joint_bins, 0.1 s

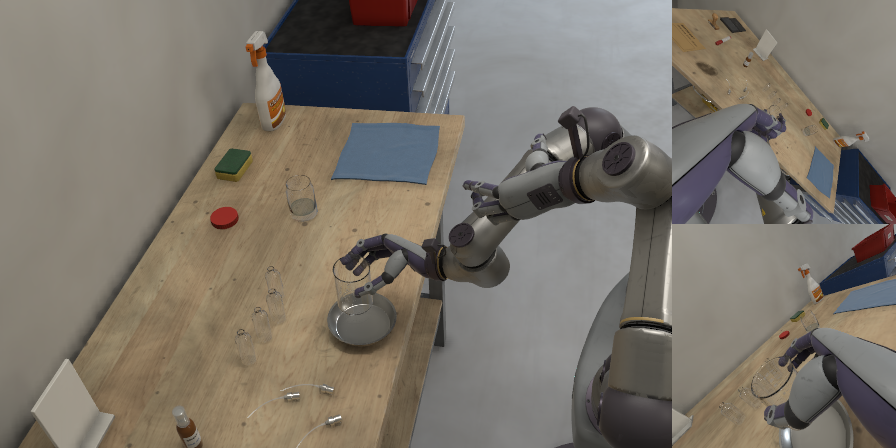R joints -56 51 83 82 -55 5, 532 233 138, 66 63 -40, 69 -72 0, 64, tips 16 12 137, 26 91 138, 5 93 138, -15 90 134. L joints -81 -30 116 -51 83 160, 275 160 418, 53 -78 -33, -60 -62 50, 106, tips 17 12 136, 28 -115 137, 6 -116 138, -18 -116 134. Camera -11 1026 1133, 44 -61 -67, -86 -49 -12

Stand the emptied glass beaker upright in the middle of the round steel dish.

127 131 129 126 127 133 119 128 128 128 128 128 128 128 128 128 128 128 128 128 128 128 128 128 128 255 128 128 128 128 128 128 128 128 128 128 128 128
